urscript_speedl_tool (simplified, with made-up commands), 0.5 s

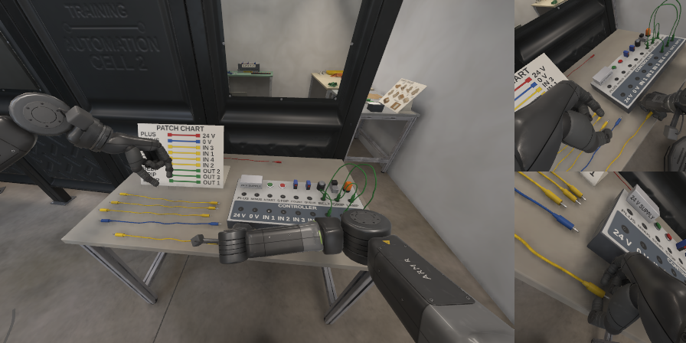R -62 584 324, 0 100 0, 9 0 100, 12, tips 17 28 106, 17 66 108, 6 44 74, -10 40 66, -22 39 59. L -248 283 345, 29 94 -18, -53 0 -85, 12, tips 15 -28 124, 15 -66 125, 6 -44 74, -10 -40 66, -21 -39 60. Base. Head 0 34. Camera 1384, 0 61 79, 100 0 0

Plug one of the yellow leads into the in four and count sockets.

right: speedl(in_tool([0.000, 0.000, 0.003, 0.00, 0.00, 0.00]), a=5)
right: rq_move(241)
right: set_thumb([0.001, 0.010, 0.000])
right: set_index([0.002, -0.011, 0.000])
right: set_middle([0.000, 0.000, 0.000])
right: set_ring([0.000, 0.000, 0.000])
right: set_little([0.000, 0.000, 0.000])
left: speedl(in_tool([0.000, 0.000, 0.000, 0.00, 0.00, 0.00]), a=5)
left: rq_move(223)
left: set_thumb([0.000, 0.000, 0.000])
left: set_index([0.000, 0.000, 0.000])
left: set_middle([0.000, 0.000, 0.000])
left: set_ring([0.000, 0.000, 0.000])
left: set_little([0.000, 0.000, 0.000])
set_base([0.000, 0.000, 0.000])
set_head([0.00, 0.00])
